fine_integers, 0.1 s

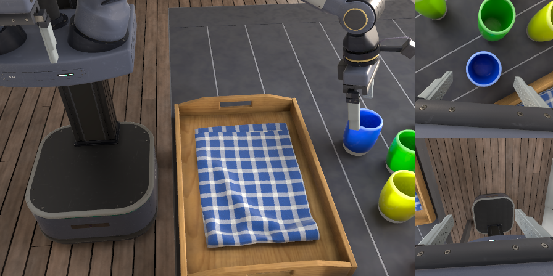R 438 79 1053, 0 0 -100, 0 -100 0, 110. L 434 757 881, 15 23 -96, 83 -56 0, 110. Camera 1054 362 1457, -69 6 -72, 8 100 1
43830,7922,105273,31402,-6,-32,11000,43398,75724,88052,-26377,-14093,-3707,10958

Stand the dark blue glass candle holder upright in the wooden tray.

43845,7940,105267,31409,-6,-19,11000,43964,76603,84900,-26366,-14094,-3735,10958
